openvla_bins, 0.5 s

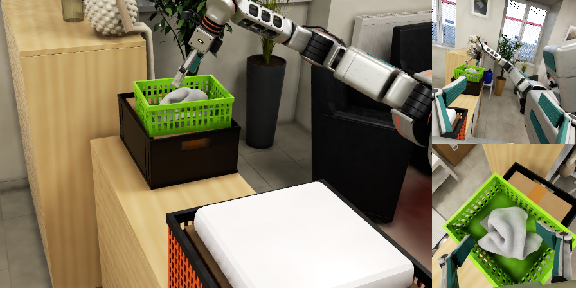R -99 -207 1577, -46 72 52, 28 -44 86, 128. L 491 -92 925, -34 -39 86, 94 -12 32, 144. Camera 1662, 4 -88 -47

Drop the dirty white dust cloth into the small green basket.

170 82 91 128 128 127 255 128 128 128 128 128 128 255
